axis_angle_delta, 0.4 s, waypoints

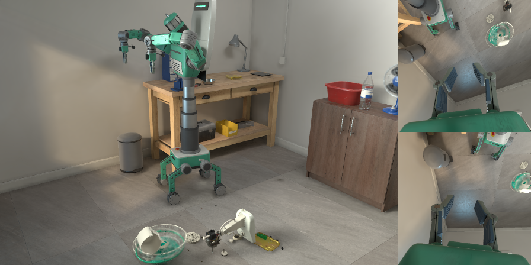R 485 -260 1186, 0 0 -100, -1 100 0, 45. L 371 278 1178, 0 0 -100, 0 100 0, 36. Base. Camera 915 2759 1594, -32 -89 -33, -94 34 0

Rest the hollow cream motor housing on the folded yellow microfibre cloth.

right position: 0.0 0.0 0.0
left position: 0.0 0.0 0.0; rotation: -0.82 0.57 -0.02 0.1
base: 13.1 2.0 6.0
